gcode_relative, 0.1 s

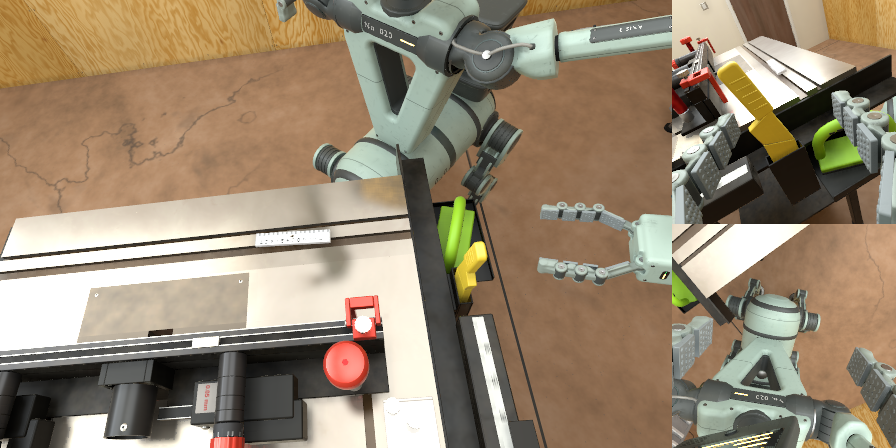R 407 -5 380, 0 0 -100, 0 -100 0, 116. L 341 470 137, 44 -89 -16, -90 -42 -12, 86. Camera 728 490 723, -31 -42 -86, -66 74 -12

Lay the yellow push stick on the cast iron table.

T2 G91 G1 X3.3 Y-0.9 Z-2.0 A-1.6 B1.0 C2.2 S86.0
